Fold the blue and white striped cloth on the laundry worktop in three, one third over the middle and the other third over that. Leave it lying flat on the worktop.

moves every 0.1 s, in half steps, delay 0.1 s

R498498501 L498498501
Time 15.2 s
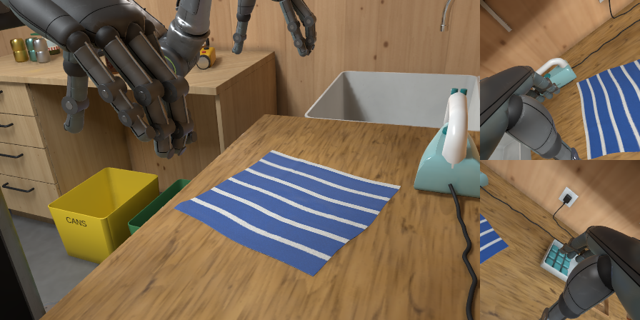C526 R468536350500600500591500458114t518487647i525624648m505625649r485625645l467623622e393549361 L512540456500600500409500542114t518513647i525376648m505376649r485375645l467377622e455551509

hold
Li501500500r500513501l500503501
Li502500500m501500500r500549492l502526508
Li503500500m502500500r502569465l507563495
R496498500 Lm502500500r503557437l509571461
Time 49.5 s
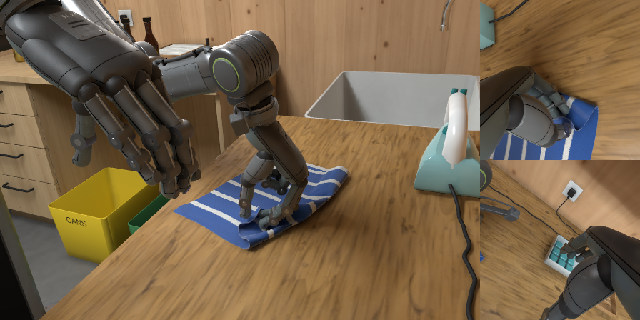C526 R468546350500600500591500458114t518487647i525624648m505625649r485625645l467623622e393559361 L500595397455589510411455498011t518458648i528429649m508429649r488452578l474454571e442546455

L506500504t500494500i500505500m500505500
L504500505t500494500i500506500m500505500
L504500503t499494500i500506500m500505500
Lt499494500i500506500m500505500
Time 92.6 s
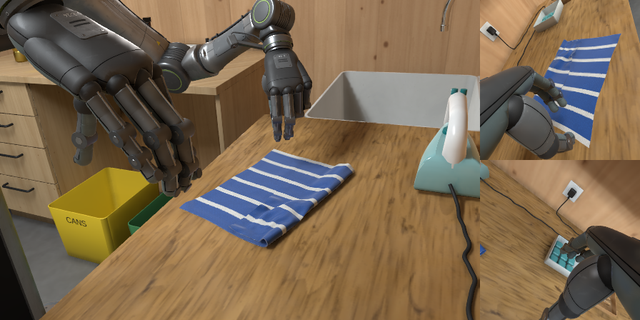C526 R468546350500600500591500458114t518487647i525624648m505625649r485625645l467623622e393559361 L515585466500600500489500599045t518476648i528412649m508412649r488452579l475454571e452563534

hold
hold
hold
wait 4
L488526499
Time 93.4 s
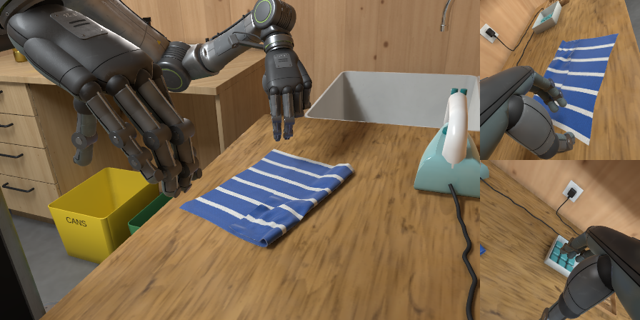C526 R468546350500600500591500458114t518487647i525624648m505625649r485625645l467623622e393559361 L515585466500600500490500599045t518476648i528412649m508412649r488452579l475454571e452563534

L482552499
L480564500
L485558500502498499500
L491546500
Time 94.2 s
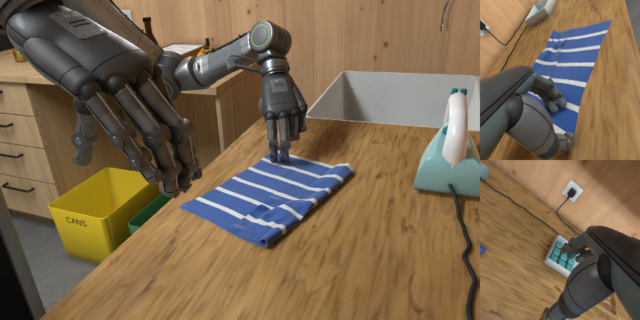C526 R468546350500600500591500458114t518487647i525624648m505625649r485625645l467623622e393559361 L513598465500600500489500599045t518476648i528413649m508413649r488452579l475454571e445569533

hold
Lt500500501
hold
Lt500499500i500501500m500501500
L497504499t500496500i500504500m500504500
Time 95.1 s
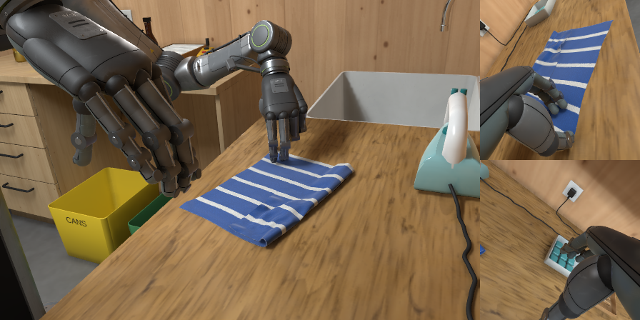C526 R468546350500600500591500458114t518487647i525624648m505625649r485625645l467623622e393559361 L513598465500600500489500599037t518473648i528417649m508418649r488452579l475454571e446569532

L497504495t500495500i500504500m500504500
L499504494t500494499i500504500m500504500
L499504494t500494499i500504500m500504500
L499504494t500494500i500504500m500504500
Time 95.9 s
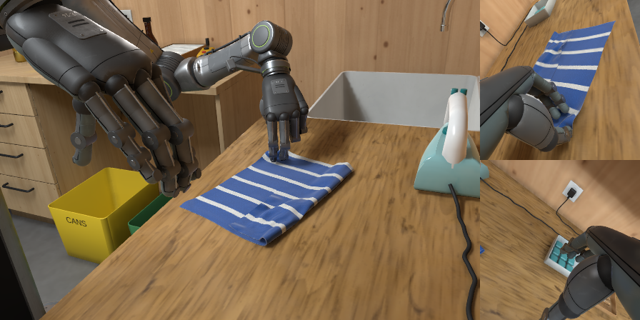C526 R468546350500600500591500458114t518487647i525624648m505625649r485625645l467623622e393559361 L513598463500600500489500599019t517464648i529427649m508428649r488452579l475454571e446569531

Li500504500m500505500
Lt500493499i500505500m500505500
Lt501492499i500505500m500505500
Li500505500m500505500
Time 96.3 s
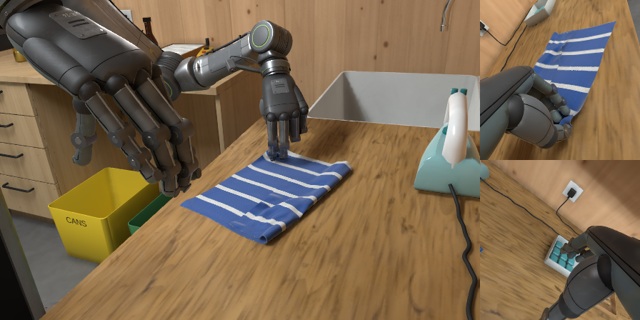C526 R468546350500600500591500458114t518487647i525624648m505625649r485625645l467623622e393559361 L513598463500600501489499599007t517458648i529432649m508435649r488452579l475454571e446569530

Lt501495500i500505500m500505500
Lt500496500i500505500m500505500
L496502502t500495500i500505500m500505500
L497484499500494500500t500494500i499506500m500504500
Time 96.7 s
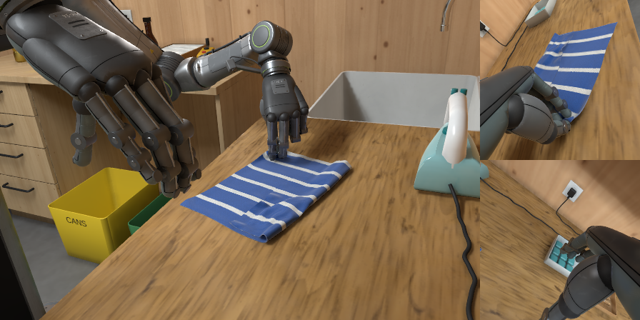C526 R468546350500600500591500458114t518487647i525624648m505625649r485625645l467623622e393559361 L513598463500600500489500599000t518455649i529438650m508439650r488452579l475454571e446569530

L498460492500486500500t500496499m500502499
L500438471500474500500t501491497i499505498m499506497r500500499
L499426450500464500500t501485495i498507497m499508496r500500496l500499497
L499440450500468500500t502480494i498508497m499509496l501500497
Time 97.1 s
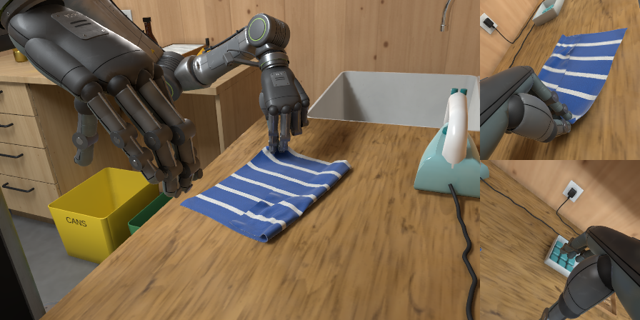C526 R468546350500600500591500458114t518487647i525624648m505625649r485625645l467623622e393559361 L513591459500600500478500597000t517456649i528442649m508441650r488452577l475454570e447568528

L497462466m499509496r500500496l501499497
Lr500500497l501499497
Lr500500497
L498496501499498498500r500500497l500500497
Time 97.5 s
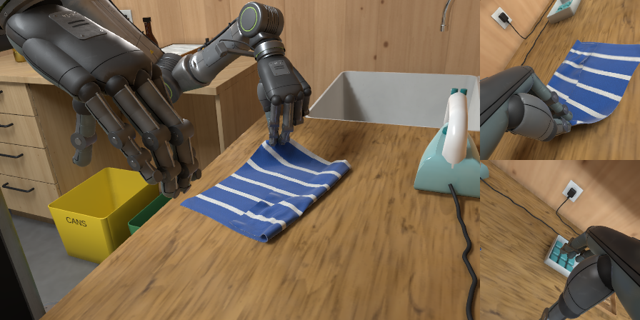C526 R468546350500600500591500458114t518487647i525624648m505625649r485625645l467623622e393559361 L513587455500600500469500595000t518455649i529442649m508441650r489452573l475452566e447568525

L498498501r500499497l500500497
Lr500499497
L497498499500500500500r499499497l500499498
Lr499499497l500499498
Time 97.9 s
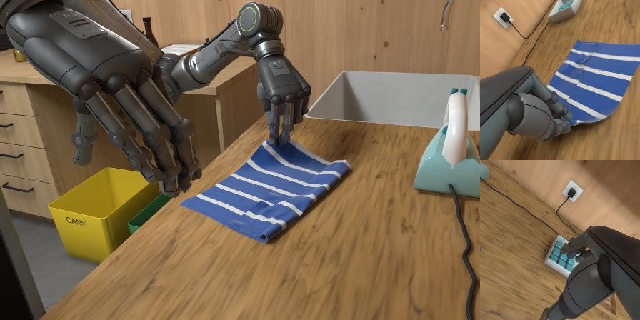C526 R468546350500600500591500458114t518487647i525624648m505625649r485625645l467623622e393559361 L513587455500600500468500595000t518455649i529442649m508441650r489451569l475452563e447569525

hold
Lr500498498l500499499
hold
Lr500498499
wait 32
L504468494500492500500
L509442487500484500500
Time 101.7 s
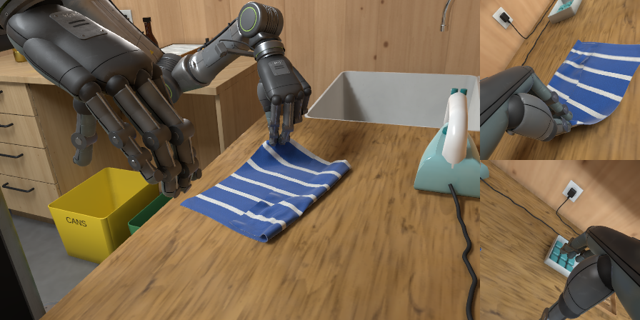C526 R468546350500600500591500458114t518487647i525624648m505625649r485625645l467623622e393559361 L513586455500600500468500595000t518455649i529442649m508441650r488449566l474451561e447568525

L507432477500478500500
L497444470500476500500
L482472456500474500500
L469498444502474499500
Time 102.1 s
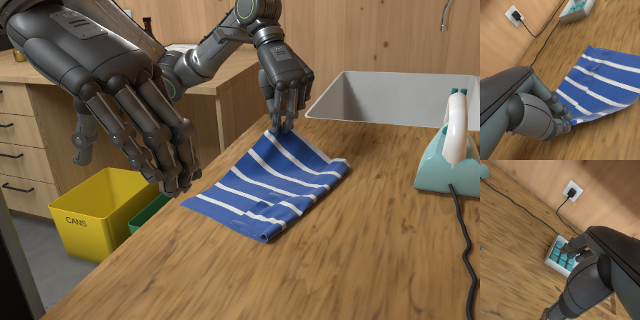C526 R468546350500600500591500458114t518487647i525624648m505625649r485625645l467623622e393559361 L515577452500600500458500591000t518455649i529442649m508441650r488449566l474451561e450567520

L473518433502472499500
L490520427502472499500
L532502430500474500500
L571478440499474498500
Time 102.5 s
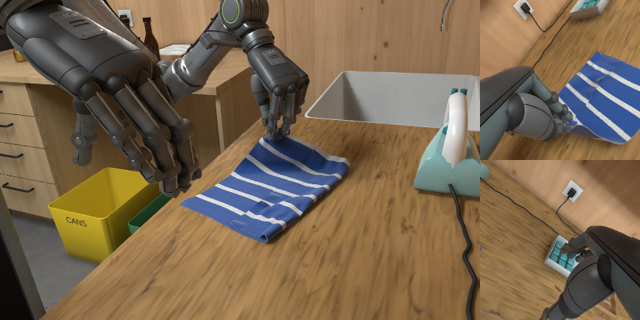C526 R468546350500600500591500458114t518487647i525624648m505625649r485625645l467623622e393559361 L512580441499600500444499583000t518455649i529442649m508441650r488449566l474451561e444570506

L599462463499474498500
L606458486499472498500
L581480518499472498500
L543508546501472497500
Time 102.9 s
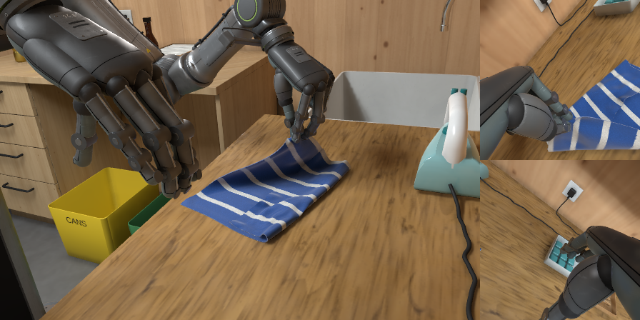C526 R468546350500600500591500458114t518487647i525624648m505625649r485625645l467623622e393559361 L527575435499600500433499574000t518455649i529442649m508441650r488449566l474451561e454561501

L504542565501472497500
L475562569499474498500
L466572555499474498500
L472572535499474498500
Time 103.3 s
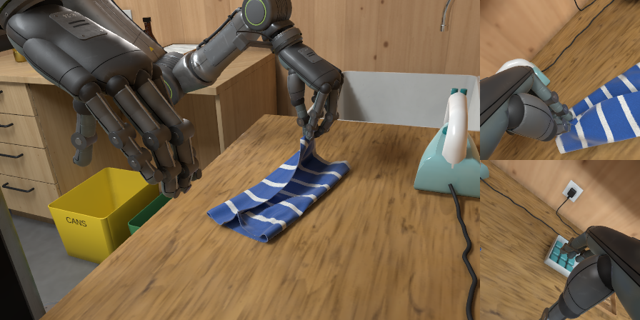C526 R468546350500600500591500458114t518487647i525624648m505625649r485625645l467623622e393559361 L528581444500600500422500563000t518455649i529442649m508441650r488449566l474451561e448567508

L486564513502472499500
L498552496502474499500
L503534492502482499500
L502516495500490500500
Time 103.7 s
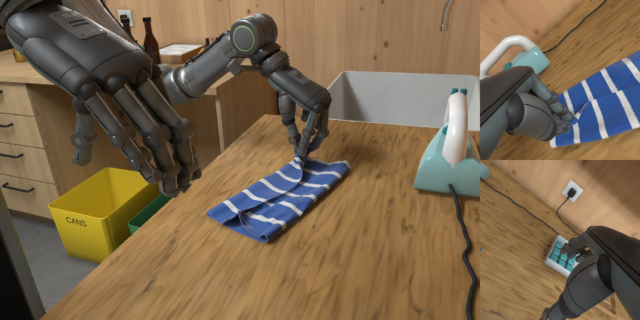C526 R468546350500600500591500458114t518487647i525624648m505625649r485625645l467623622e393559361 L526592447500600500414500551000t518455649i529442649m508441650r488449566l474451561e441572506

hold
hold
hold
hold
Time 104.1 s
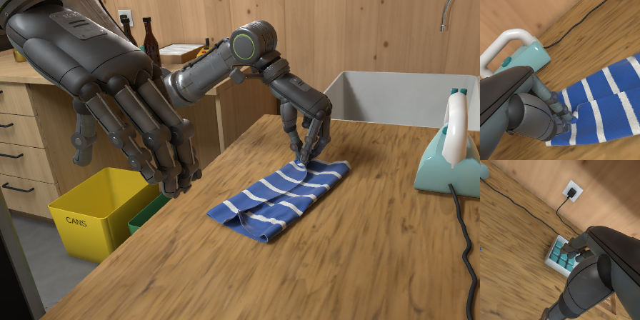C526 R468546350500600500591500458114t518487647i525624648m505625649r485625645l467623622e393559361 L527593446500600500412500548000t518455649i529442649m508441650r488449566l474451561e441572505

hold
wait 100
L500498500496492495500t502482494i497506498m498508496
L503500501490484489500t501493497i499496501m499498498r500502503l501501502
L504502503489480485500t501509499i500484502m500483500r500502505l501501504
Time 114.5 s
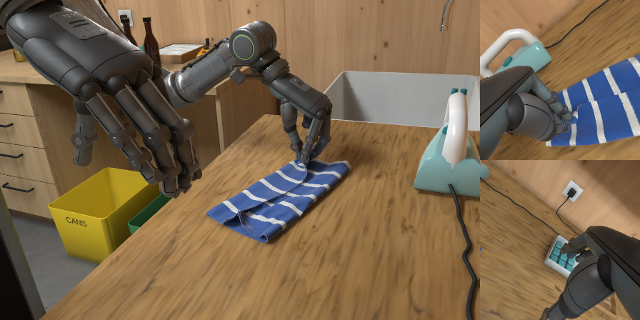C526 R468546350500600500591500458114t518487647i525624648m505625649r485625645l467623622e393559361 L527593446502600498411502545000t517455649i528441649m507440650r488449567l474451561e440573505

L503504505486478484500t501519499i502476500m500479500r500502510l501502508
L504504505485478483500t500520500i500479500m500482500r500502508
L506504504483476483500i499485499m500489499l500501505
L511504504483476483500t500504500i499495499r500500502
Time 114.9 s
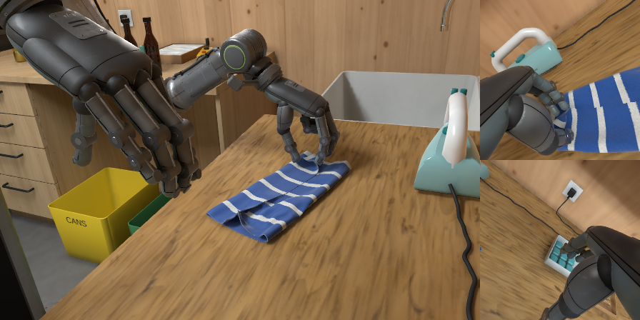C526 R468546350500600500591500458114t518487647i525624648m505625649r485625645l467623622e393559361 L529594446511599491407513533038t518473648i529416650m507418649r488452577l475453569e434577506

L517504503484478485500r500500502
L524504500489484490500r500500501l500500501
L531502496t500499500
L540500495
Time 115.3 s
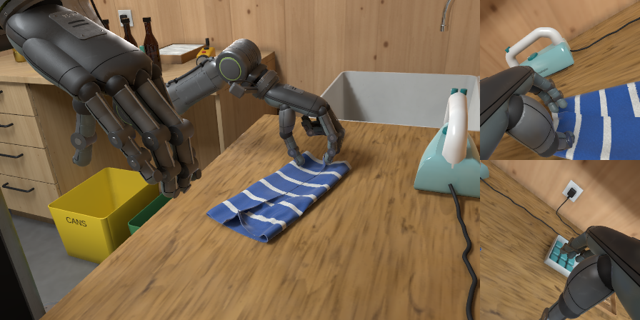C526 R468546350500600500591500458114t518487647i525624648m505625649r485625645l467623622e393559361 L533595446518597485405521523041t518474648i528415649m508415649r488452579l474453571e432578506

L546496494
L552496493
L555494494
L551492496
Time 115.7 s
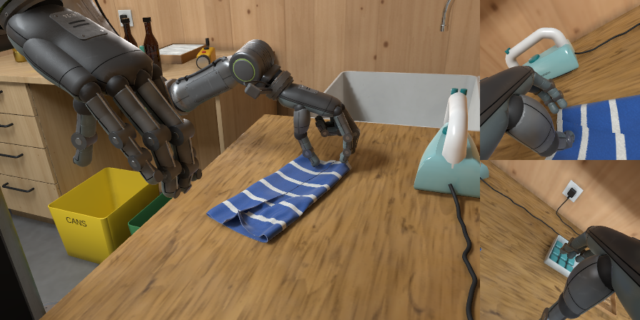C526 R468546350500600500591500458114t518487647i525624648m505625649r485625645l467623622e393559361 L541595445518597485405521522040t518473648i528415649m508415649r488452579l474453571e438574505

L547486496499502498500
L533470491501512497500
L521450488505522496500
L498430486506530495500
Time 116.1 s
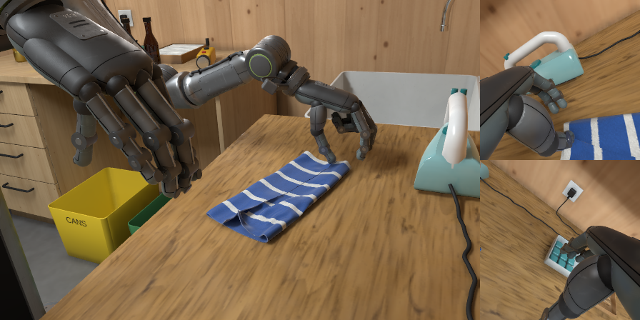C526 R468546350500600500591500458114t518487647i525624648m505625649r485625645l467623622e393559361 L547591444518597485406522527040t518473648i528415649m508415649r488452579l474453571e445569505

L480420485506532495500
L477436489505524496500
hold
hold
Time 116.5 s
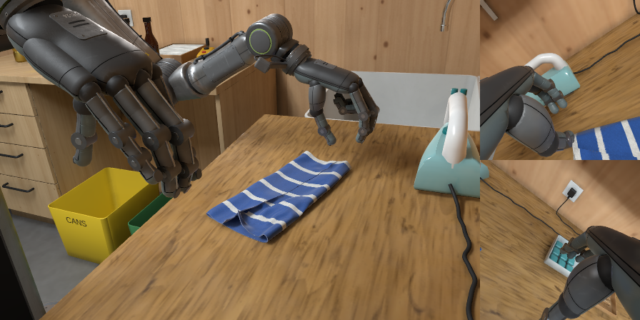C526 R468546350500600500591500458114t518487647i525624648m505625649r485625645l467623622e393559361 L545581442519597486412523541040t518473648i528415649m508415649r488452579l474453571e448567507

hold
hold
hold
L469496481504510509500
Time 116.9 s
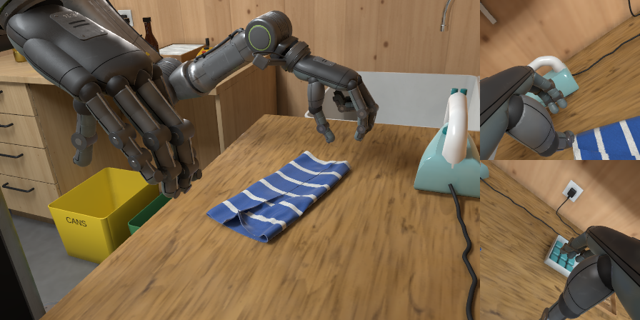C526 R468546350500600500591500458114t518487647i525624648m505625649r485625645l467623622e393559361 L545581441519597485412523541040t518473648i528415649m508415649r488452579l474453571e448567507

L441498463511518519500
L419498445515526528500
L411500438519528531500
L410502434520530533500
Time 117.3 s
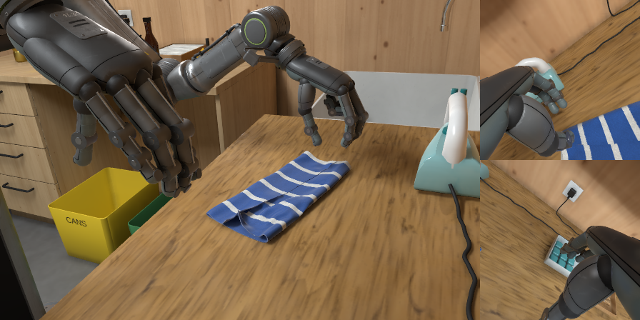C526 R468546350500600500591500458114t518487647i525624648m505625649r485625645l467623622e393559361 L534581435505599491415510552040t518473648i528415649m508415649r488452579l474453571e448566501

L408502430520528533500
L405504428518520534500
L403504424519510531500
L399506417518498529500
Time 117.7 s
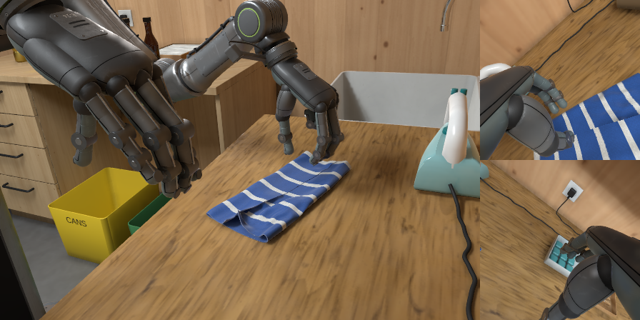C526 R468546350500600500591500458114t518487647i525624648m505625649r485625645l467623622e393559361 L519582424487599501422489562040t518473648i528415649m508415649r488452579l474453571e447563488

L400508412517490527500
L400512414517486527500
L405514419517484527500
L418520432516486526500
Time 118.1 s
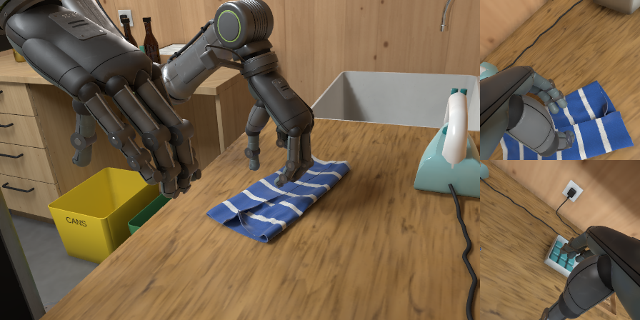C526 R468546350500600500591500458114t518487647i525624648m505625649r485625645l467623622e393559361 L502584410472596509421472555040t518473648i528415649m508415649r488452579l474453571e440561472

L431528451515488522500
L449536471
L463542486
L473542499
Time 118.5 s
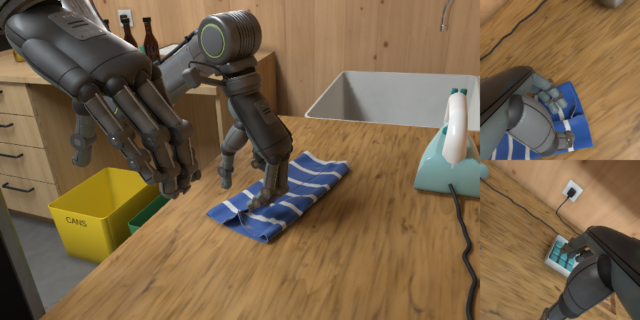C526 R468546350500600500591500458114t518487647i525624648m505625649r485625645l467623622e393559361 L493590404463592514422461549040t518473648i528415649m508415649r488452579l474453571e435560465

L479534503500498500500
hold
hold
L497502504500500500500
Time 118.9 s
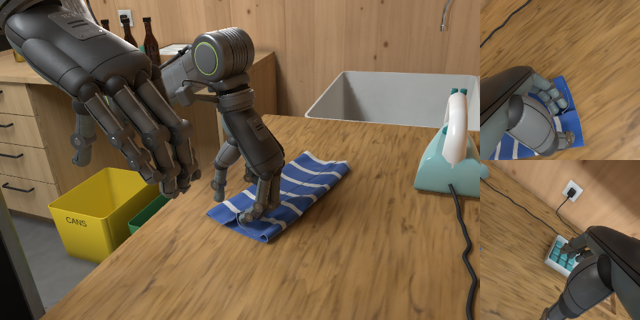C526 R468546350500600500591500458114t518487647i525624648m505625649r485625645l467623622e393559361 L490594404462592514422461548040t518473648i528415649m508415649r488452579l474453571e432562465

hold
hold
hold
hold
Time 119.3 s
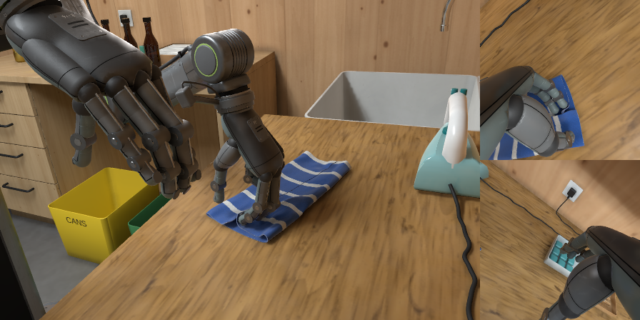C526 R468546350500600500591500458114t518487647i525624648m505625649r485625645l467623622e393559361 L490595404462592514422460548040t518473648i528415649m508415649r488452579l474453571e432562465

hold
hold
L500498504
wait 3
L494498505
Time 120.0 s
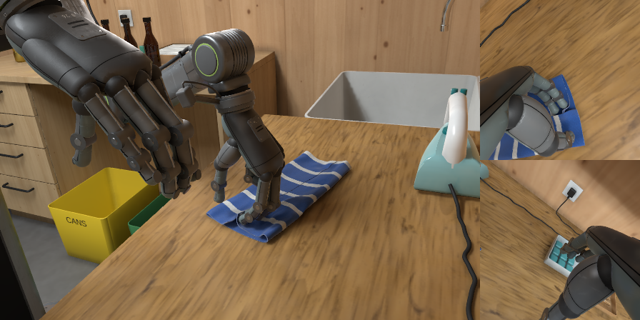C526 R468546350500600500591500458114t518487647i525624648m505625649r485625645l467623622e393559361 L491595404462592514422460548040t518473648i528415649m508415649r488452579l474453571e432562465

L488498508
L483498510
L479500512
L479500512
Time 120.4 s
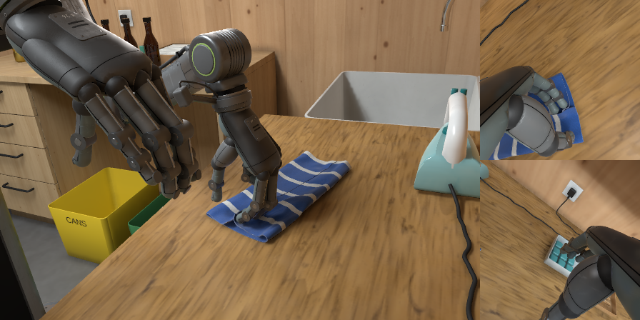C526 R468546350500600500591500458114t518487647i525624648m505625649r485625645l467623622e393559361 L489595406462592514422461548040t518473648i528415649m508415649r488452579l474453571e430564465

L481498511
L486498509
hold
hold
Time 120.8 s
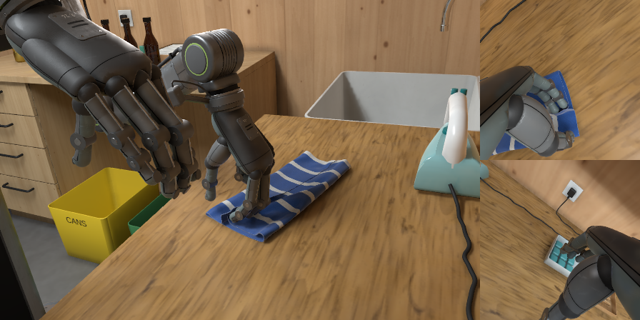C526 R468546350500600500591500458114t518487647i525624648m505625649r485625645l467623622e393559361 L486595407462592514422461548040t518473648i528415649m508415649r488452579l474453571e427565466

L497498504
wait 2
L499498503498502501500t500498500i500501500m500502500
L502500504497506499500t500495500i500505500m500505500
L505502502496510497500t500495500
L507502501495512498500t500495500i500505500m500505500
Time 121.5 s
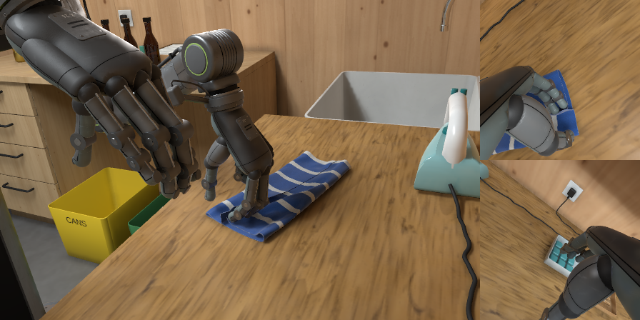C526 R468546350500600500591500458114t518487647i525624648m505625649r485625645l467623622e393559361 L486595407463592514423461550034t518470648i528418649m508419649r488452579l474453571e428565466

L507502501495512498500t500496500i500505500m500505500
L507502501495512498500t500496500i500505500m500505500
L507502501495514498500t500496500i500505500m500505500
L506502499493514499500t500496500i500505500m500505500
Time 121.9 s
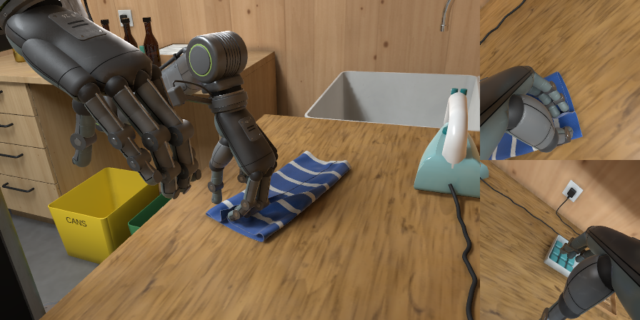C526 R468546350500600500591500458114t518487647i525624648m505625649r485625645l467623622e393559361 L488596407465592514426463556022t518465648i528424649m508425649r488452579l474453571e429565468

L506502499495512498500t500495500i500505500m500505500
L506502499495510498500t500495500i500505500m500505500
L507502497t500495500i500505500m500505500
L506502495t500495500i500505500m500505500
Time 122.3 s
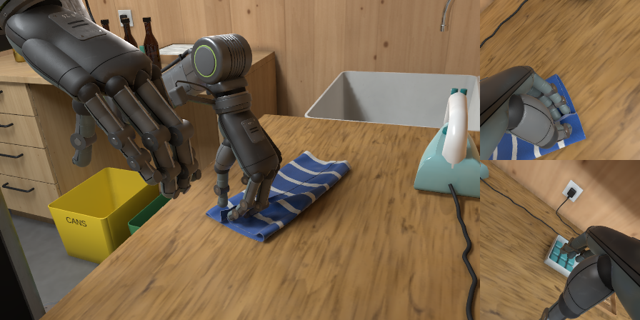C526 R468546350500600500591500458114t518487647i525624648m505625649r485625645l467623622e393559361 L489596406466593514429465562010t518459648i528430649m508431649r488452579l474453571e430565469

L506502495t499495500i500506500m500505500
L505500496t499495500i500506500m500505500
L504500498t500495500i500506500m500505500
L502498499t500495500i500506499m500506500
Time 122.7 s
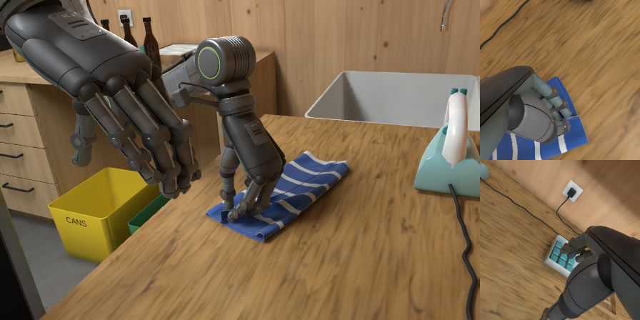C526 R468546350500600500591500458114t518487647i525624648m505625649r485625645l467623622e393559361 L491597405466593513430466563000t518453648i529437650m508437649r488452579l474453571e431565469

Lt500494500i499505499
Lt500494499i499503499m500503499
Lt501489496i498505498m499505497r500500499l501500499
Lt502483494i498509497m499509495r500500496l501500497
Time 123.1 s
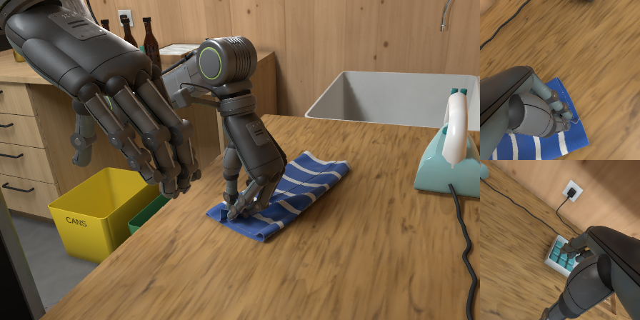C526 R468546350500600500591500458114t518487647i525624648m505625649r485625645l467623622e393559361 L491597405466593513430466563000t517453650i529440650m508439651r488452578l474453571e432564468

Lt502480493i498509497m499510495
Lr500500496l501500497
Lr500500497l501499497
Lr500500497
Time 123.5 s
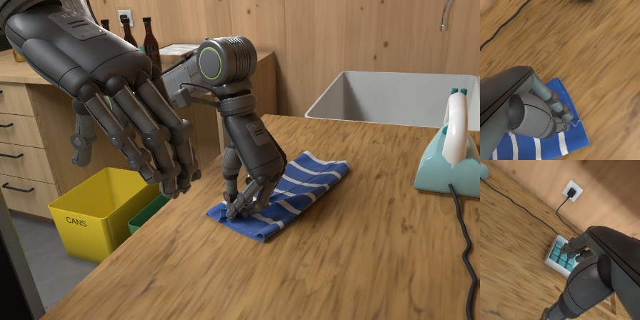C526 R468546350500600500591500458114t518487647i525624648m505625649r485625645l467623622e393559361 L491597405466593513430466563000t517452649i529442649m508440650r489452574l475453567e432564468

Lr500500497l500500497
Lr500499497l500500497
Lr500499497
Lr499499497l500499498
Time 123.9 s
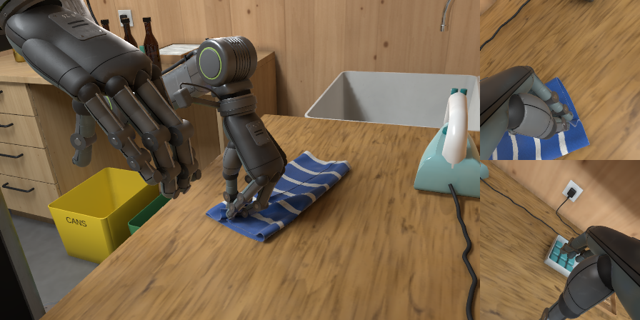C526 R468546350500600500591500458114t518487647i525624648m505625649r485625645l467623622e393559361 L491597405466593513430466563000t517452649i529442649m508440650r489452570l475452563e432564468

Lr499499498l500499498
Lr499499498
Lr500498499l500499499
Lr500498499
hold
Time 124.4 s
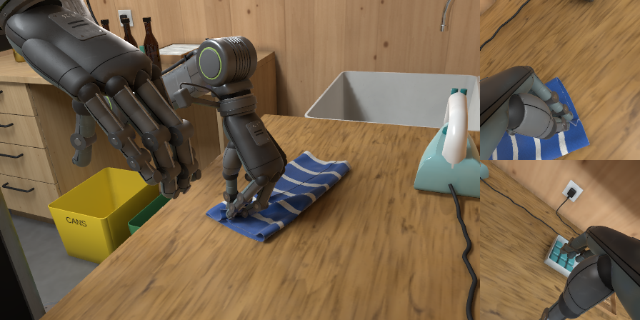C526 R468546350500600500591500458114t518487647i525624648m505625649r485625645l467623622e393559361 L491597405466593513430466563000t517452649i529442649m508440650r488449567l474451561e432564468

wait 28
L502486499501500497500
L506476495500502496500
L519472484
L532476479498504496500
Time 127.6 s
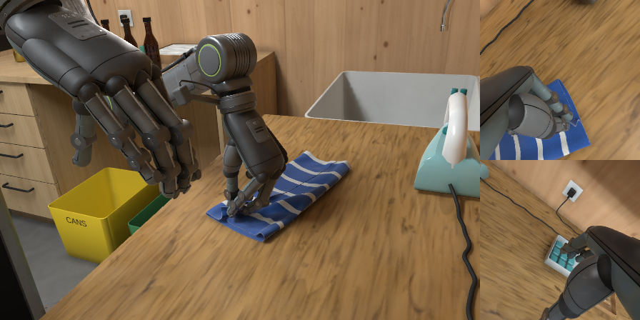C526 R468546350500600500591500458114t518487647i525624648m505625649r485625645l467623622e393559361 L492594404468594514430467563000t517452649i529442649m508441650r488449567l474451561e433563467

L541486474497506499500
L545496474
L544506477498506501500
L537510480
